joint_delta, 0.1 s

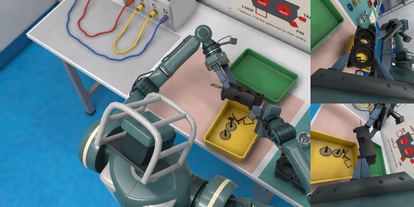R joints 75 70 -70 126 -92 40 -56, 463 -140 133, 50 68 -53, 70 4 71, 0. L joints 69 7 -34 53 101 -106 163, 518 -7 136, -43 -75 -50, -70 -7 71, 73. Torso joints 256. Base. Camera -365 -492 1594, 39 39 -83, 54 -83 -14

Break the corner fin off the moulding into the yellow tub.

R505494502499498506507500 L500500501500501500500490
